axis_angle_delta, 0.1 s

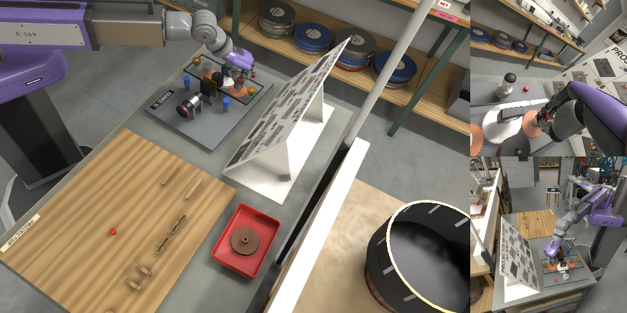R 415 641 84, 0 0 -100, 43 90 0, 9, tips 16 36 122, 24 59 122, 6 61 123, -9 31 75, -18 32 68. Base. Camera 1033 111 842, -42 37 -83, 59 80 6

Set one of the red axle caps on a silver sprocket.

position: 0.0 0.0 -0.2; gripper: 0.9; thumb: 0.0 0.0 -0.1; index: 0.0 0.0 0.0; middle: 0.0 0.0 0.1; ring: 0.1 0.0 0.0; little: 0.1 0.0 0.0
base: 0.0 0.0 0.0
